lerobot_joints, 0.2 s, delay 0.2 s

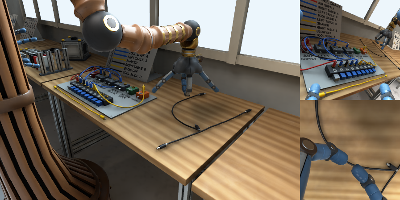R joints -87 -32 85 93 32 -90 136, 525 -475 97, 0 0 -100, -68 -73 0, 17, tips 0 -18 163, 145 0 159, 0 18 163, -146 0 157. L joints 13 -56 33 98 126 -90 34, 123 296 244, 84 -55 1, -19 -26 95, 195, tips 0 110 179, 110 0 179, 0 -109 179, -109 0 179. Torso joints 622. Camera -220 -1006 505, 63 64 -44, 72 -70 0
{"right_j1.pos": -87.5, "right_j2.pos": -31.6, "right_j3.pos": 85.2, "right_j4.pos": 92.6, "right_j5.pos": 31.6, "right_j6.pos": -89.7, "right_j7.pos": 135.8, "right_grip.pos": 8, "right_thumb_x.pos": 0.0, "right_thumb_y.pos": -18.3, "right_thumb_z.pos": 162.9, "right_index_x.pos": 144.8, "right_index_y.pos": 0.1, "right_index_z.pos": 158.8, "right_middle_x.pos": 0.2, "right_middle_y.pos": 17.8, "right_middle_z.pos": 163.1, "right_ring_x.pos": -146.0, "right_ring_y.pos": -0.2, "right_ring_z.pos": 157.2, "left_j1.pos": 13.0, "left_j2.pos": -55.7, "left_j3.pos": 33.0, "left_j4.pos": 97.8, "left_j5.pos": 125.8, "left_j6.pos": -89.8, "left_j7.pos": 33.5, "left_grip.pos": 100, "left_thumb_x.pos": 0.0, "left_thumb_y.pos": 109.8, "left_thumb_z.pos": 178.6, "left_index_x.pos": 110.1, "left_index_y.pos": 0.0, "left_index_z.pos": 178.6, "left_middle_x.pos": 0.0, "left_middle_y.pos": -109.4, "left_middle_z.pos": 179.4, "left_ring_x.pos": -109.3, "left_ring_y.pos": 0.0, "left_ring_z.pos": 179.3, "t1.pos": 622.4}

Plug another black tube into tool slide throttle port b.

{"right_j1.pos": -78.1, "right_j2.pos": -28.9, "right_j3.pos": 83.2, "right_j4.pos": 93.7, "right_j5.pos": 28.5, "right_j6.pos": -90.1, "right_j7.pos": 142.6, "right_grip.pos": 9, "right_thumb_x.pos": 0.0, "right_thumb_y.pos": -17.7, "right_thumb_z.pos": 162.1, "right_index_x.pos": 146.5, "right_index_y.pos": 0.0, "right_index_z.pos": 157.7, "right_middle_x.pos": -0.1, "right_middle_y.pos": 18.4, "right_middle_z.pos": 163.3, "right_ring_x.pos": -146.1, "right_ring_y.pos": -0.2, "right_ring_z.pos": 157.2, "left_j1.pos": 13.0, "left_j2.pos": -55.7, "left_j3.pos": 33.0, "left_j4.pos": 97.9, "left_j5.pos": 125.9, "left_j6.pos": -89.8, "left_j7.pos": 33.6, "left_grip.pos": 100, "left_thumb_x.pos": 0.0, "left_thumb_y.pos": 110.3, "left_thumb_z.pos": 178.7, "left_index_x.pos": 110.2, "left_index_y.pos": 0.0, "left_index_z.pos": 178.5, "left_middle_x.pos": 0.0, "left_middle_y.pos": -109.8, "left_middle_z.pos": 179.2, "left_ring_x.pos": -109.9, "left_ring_y.pos": 0.0, "left_ring_z.pos": 179.5, "t1.pos": 622.0}
